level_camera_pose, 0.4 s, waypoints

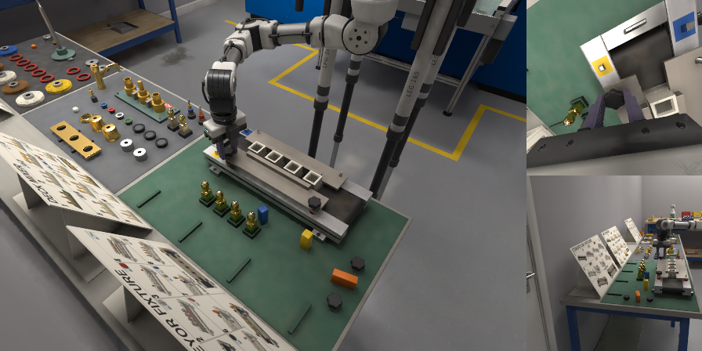R -104 617 676, 0 100 0, 77 0 64, 33. Base. Camera 715, 0 73 69, 100 0 0
R474654419500600500577500564033 B500500500

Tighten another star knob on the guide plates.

R474654419500600500595500530026
